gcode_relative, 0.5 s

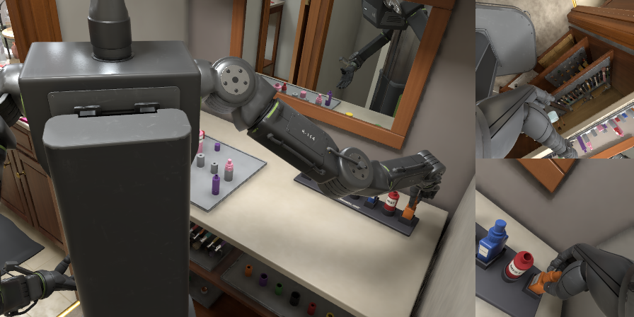R 75 -806 909, 0 0 -100, 52 -85 0, 15, tips 12 25 105, 21 52 106, 4 53 105, -9 36 47, -18 35 43. L 146 114 815, 64 -73 22, -5 25 97, 81, tips 13 10 103, 18 -89 104, 3 -90 105, -11 -90 102, -24 -88 86. Base. Camera -620 -2 1621, 78 -28 -56, -28 -96 8

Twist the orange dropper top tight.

T1 G91 G1 X-0.8 Y0.2 Z-1.5 A0.1 B0.0 C-10.0 S0.6
